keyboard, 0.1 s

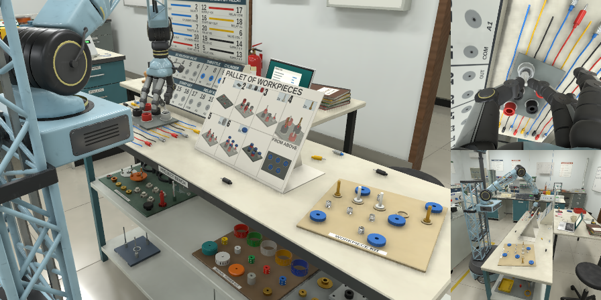R -254 470 1563, 0 100 0, -50 0 -86, 3, tips 0 -14 176, 30 100 173, 0 12 178, -30 100 174. Base. Camera 566, 0 41 91, 100 1 0

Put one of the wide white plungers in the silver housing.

> x3
